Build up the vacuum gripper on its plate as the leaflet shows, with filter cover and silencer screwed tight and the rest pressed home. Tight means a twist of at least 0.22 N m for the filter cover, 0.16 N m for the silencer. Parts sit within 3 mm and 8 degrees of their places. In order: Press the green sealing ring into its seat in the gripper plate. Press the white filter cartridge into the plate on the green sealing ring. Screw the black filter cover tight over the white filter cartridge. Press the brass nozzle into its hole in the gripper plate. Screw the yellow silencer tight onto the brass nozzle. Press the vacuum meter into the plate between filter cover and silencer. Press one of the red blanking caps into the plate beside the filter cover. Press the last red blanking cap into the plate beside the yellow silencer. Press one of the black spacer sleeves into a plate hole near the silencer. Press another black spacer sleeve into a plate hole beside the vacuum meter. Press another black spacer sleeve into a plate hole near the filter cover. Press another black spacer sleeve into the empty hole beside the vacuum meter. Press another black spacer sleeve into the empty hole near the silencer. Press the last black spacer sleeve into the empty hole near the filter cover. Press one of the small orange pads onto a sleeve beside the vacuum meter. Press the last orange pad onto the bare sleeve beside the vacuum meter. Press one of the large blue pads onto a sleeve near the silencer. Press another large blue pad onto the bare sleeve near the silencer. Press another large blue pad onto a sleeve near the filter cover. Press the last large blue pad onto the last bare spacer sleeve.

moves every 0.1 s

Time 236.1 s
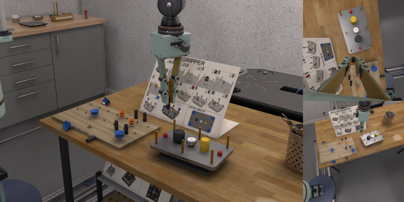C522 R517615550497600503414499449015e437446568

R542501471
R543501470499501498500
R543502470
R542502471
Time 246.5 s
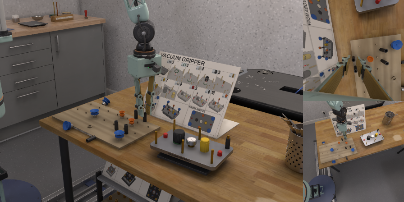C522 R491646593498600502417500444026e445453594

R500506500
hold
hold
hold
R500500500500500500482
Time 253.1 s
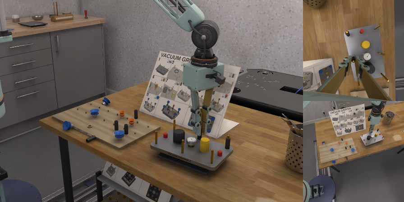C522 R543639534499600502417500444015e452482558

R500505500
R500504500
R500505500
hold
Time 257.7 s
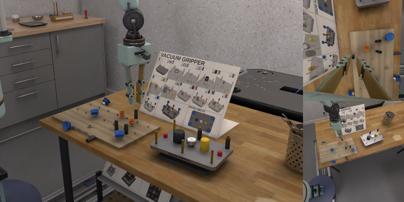C522 R481638600499600501420500440026e438442600

R500523500
R501518499
R500515500
R500512500
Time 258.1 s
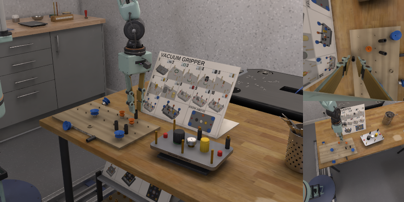C522 R481646600498600502420500439026e443449599

R499508501
R500505500
hold
R500501500
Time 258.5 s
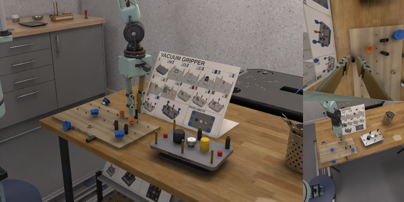C522 R481649600499600502420500439026e444451599

hold
hold
R500500500500500500481
hold
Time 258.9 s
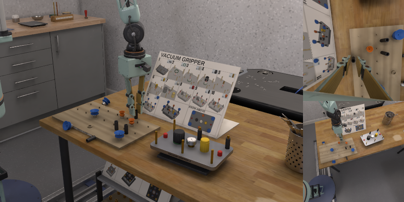C522 R481649600499600502420500439017e444452599

hold
hold
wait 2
R500498500
R500496500
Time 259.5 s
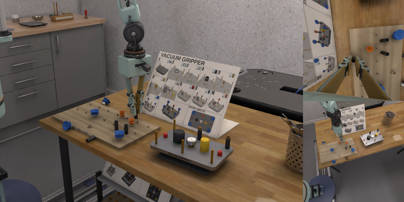C522 R481648600499600502420500439015e444451600

R500492500
R500488500
R500482500
R500476500
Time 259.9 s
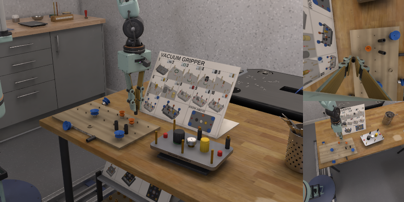C522 R481642600499600502420501439015e441447599

R502471497
R504468494
R509466487
R514466482
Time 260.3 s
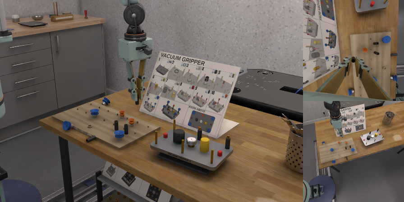C522 R484629596500600502420501439015e435437598

R519467476
R522469473500500501500
R525476468
R528485464
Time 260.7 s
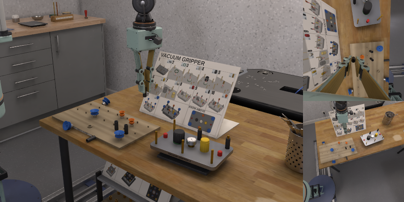C522 R493617585498600503421500439015e431432590

R530494461
R531498460
R531500460
R531500460
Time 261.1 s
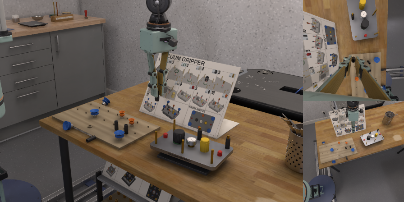C522 R506616569497600503420500439015e434437580

R529501461
R528504464
R524507468
R521511473
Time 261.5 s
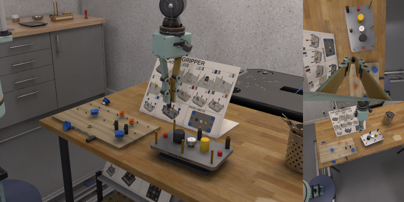C522 R516617556497600503421500439015e438446571

R515514480
R510515487
R504514494
R502513499
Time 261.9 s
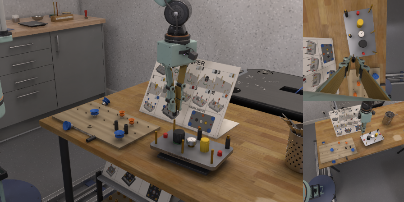C522 R521623550498600503420500439015e441453567

R500510501
R500506501
R500503500
hold
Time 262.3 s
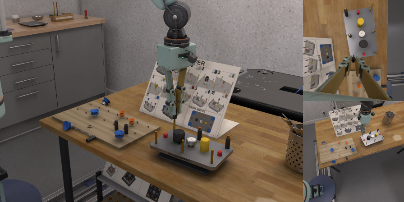C522 R521625550499600502420500439015e442454567

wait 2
R499501500
hold
R500502500
R500503501
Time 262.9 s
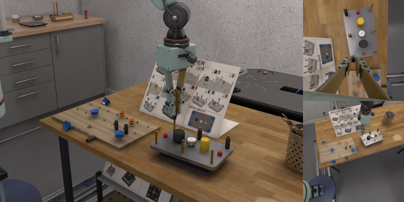C522 R521626550499600502420500439015e442454567

R500504501
R500504500
R500504500
R499506500
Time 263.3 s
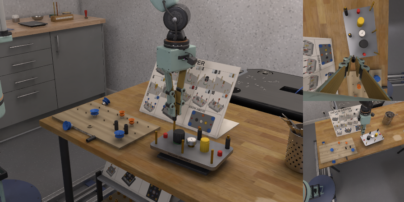C522 R521627550499600502420500439015e443455567

R500507500
R500509500
R500510500
R500511500
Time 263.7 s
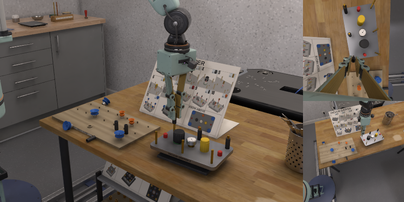C522 R521631550498600502420500439015e444458567

R500510501
R500510501
R500510500
R500510500
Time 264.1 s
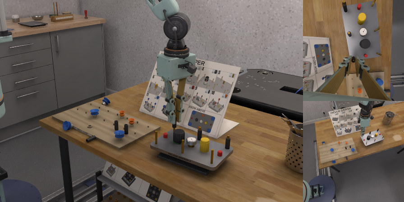C522 R521635550498600502420500439015e445461566

R500510500
R500508500
R500505500
R500505500
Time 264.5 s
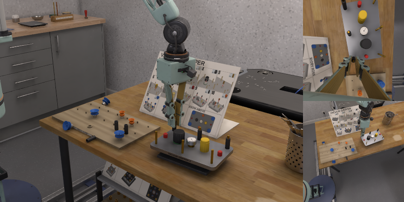C522 R521638550498600502420500439015e446463566

R500504500
R499504500
R499504500
R500505500
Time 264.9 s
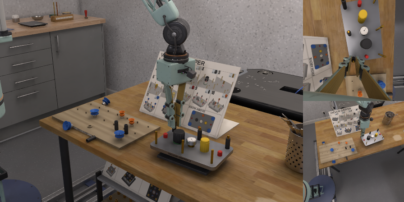C522 R521639550499600502420500439015e446464566

hold
hold
hold
R499503500
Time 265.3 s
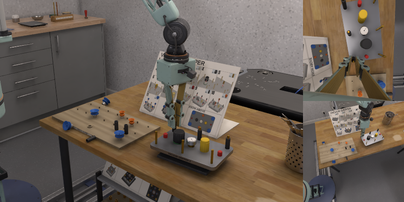C522 R521639550499600502420500439015e447464566

R500501500500500500515
R500500500500500500511
hold
hold
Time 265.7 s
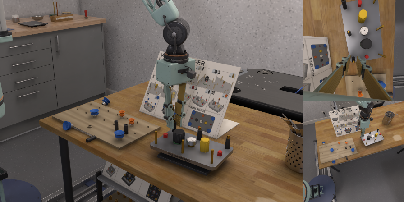C522 R521639550499600502420500439026e446464566

hold
R500499500
R500497500
R500493500
R500489500
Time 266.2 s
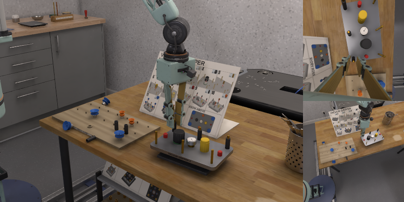C522 R521638550499600502420500439026e446463566

R500485500
R500482500
R500484500
R500488501
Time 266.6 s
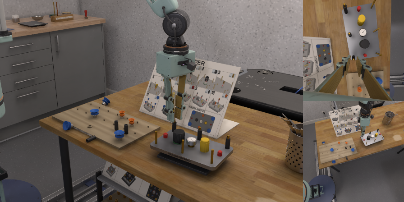C522 R521632550499600502420501439026e444458567

R500494500
hold
hold
hold
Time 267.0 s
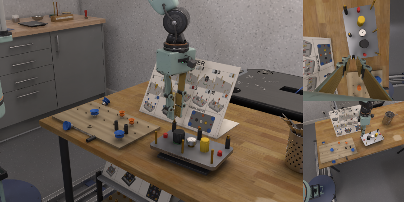C522 R521630550499600502420500439026e443457567

R498496501
R494491502
R485486506
R474485510
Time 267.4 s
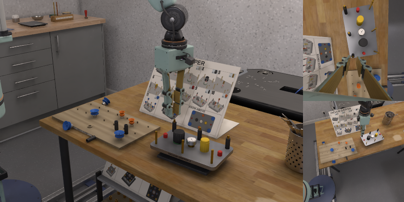C522 R518627551499600502420501439026e441453567

R463488514500501501500
R455492517500502501500
R451498519
R450501519501501501500
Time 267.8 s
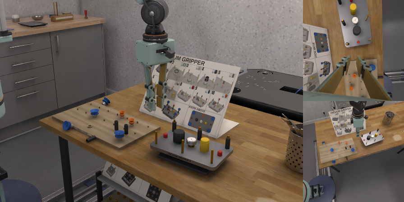C522 R500623557500600502419501441026e434440571

R451504519501502502500
R451505518
R452506518500502503500
R453508517
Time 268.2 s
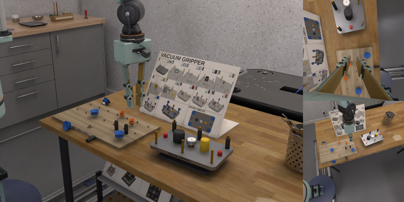C522 R483625564501600502418502442026e430433574

R457514517501501502500
R463519515
R473523510
R483525506
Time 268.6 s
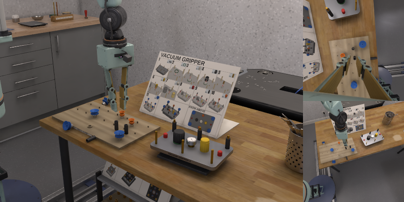C522 R466631570500600502418501443026e431434576

R492528503
R497527501
R500523500
R501519500
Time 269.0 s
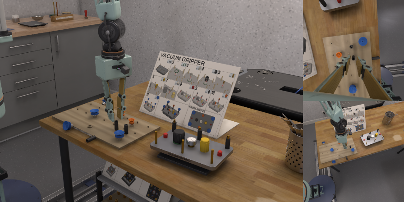C522 R463643571499600502418500443026e437443575

R500515500
R500512500
R499508500
R500505501
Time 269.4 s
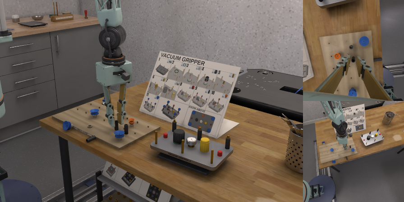C522 R462648571498600502418500443026e440447575

hold
hold
hold
R500500500500500500481
hold
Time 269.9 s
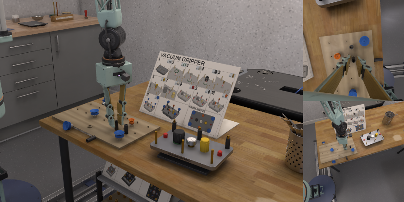C522 R463649572499600502418500443026e440448575

hold
hold
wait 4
R500498500
R500496500
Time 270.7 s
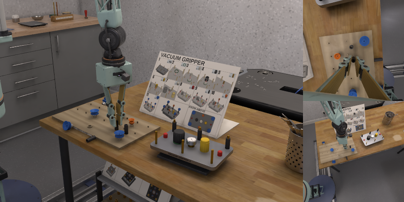C522 R463649572499600502418500443015e440448575

R500492500
R500487500
R499480500
R499475499
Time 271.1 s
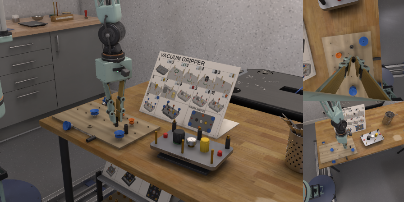C522 R462643572499600502418501443015e437443576

R502471497
R506468494
R512465488
R518464482500499501500
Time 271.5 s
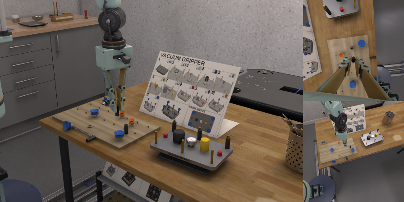C522 R464632570499600502418501443015e429432575

R523466477
R527469474
R530478470500499500500
R534487466499498500500
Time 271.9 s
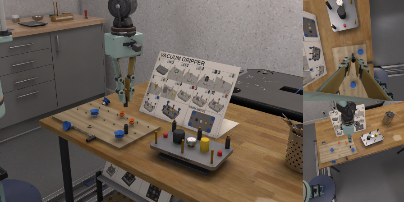C522 R475617559498600503418500442015e424427570

R536495464499498500500
R536499463499498499500
R536501464
R536501464499498498500
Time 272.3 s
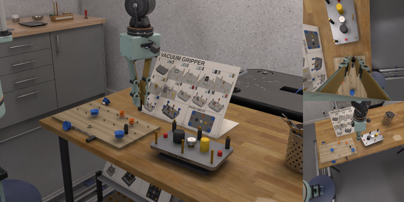C522 R490616544497600503420499440015e427433562

R537500464
R537500463499498498500
R537500463
R536501463498498498500
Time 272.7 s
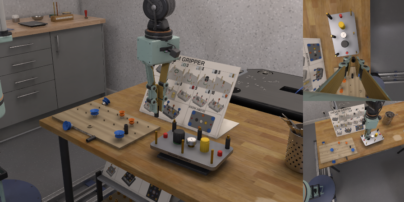C522 R506615529497600504422500438015e432443554

R535502464
R535503466
R531507469499499498500
R526511474
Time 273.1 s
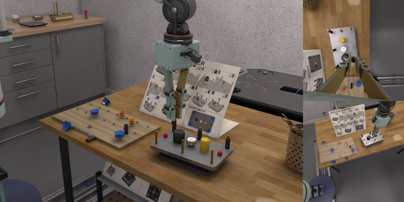C522 R520616515496600503423499437015e437455546

R519514482
R513515488
R506516494
R502515498
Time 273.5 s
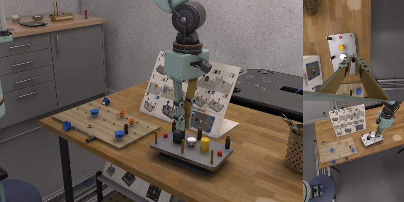C522 R526622509497600503423500436015e440464543

R500511501
R500507501
hold
hold
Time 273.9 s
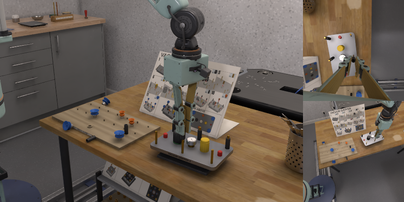C522 R526625510498600502423500436015e441466543

hold
R500500500
R500502500
R500503500
R500504500
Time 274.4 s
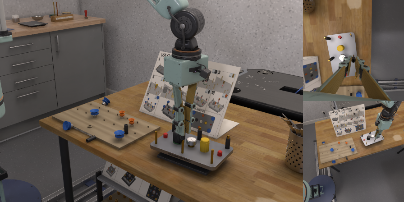C522 R526626510498600502423500436015e441466543

R500503500
R500504500
R500505500
R500506500
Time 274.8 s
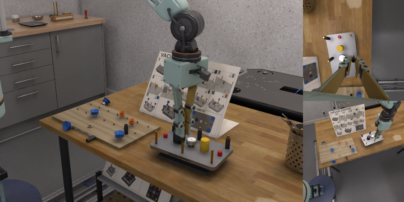C522 R526628510498600502423500436015e441467543

R500507500
R500509500
R500510500
R500511500
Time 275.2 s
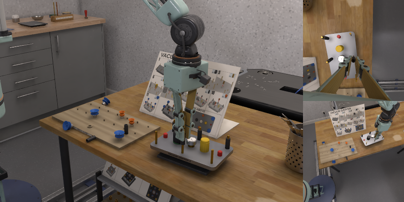C522 R526631510498600502423500436015e442470542

R500510500
R500510500
R500510500
R500510500499500499500
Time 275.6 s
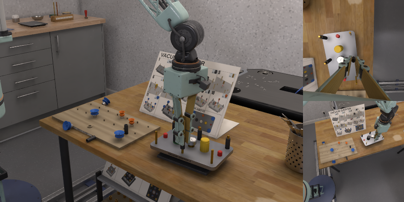C522 R526635510498600502423500436015e443473542

R500510500
R500508500
R500506500
R500505500
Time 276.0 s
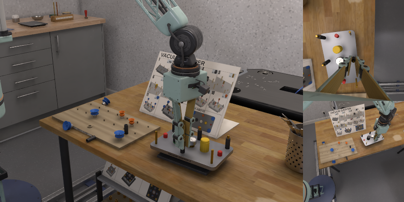C522 R526639510499600502423500436015e444475542

R500503500
R500504500
R500505500
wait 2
R500503500
R500501500501500500514
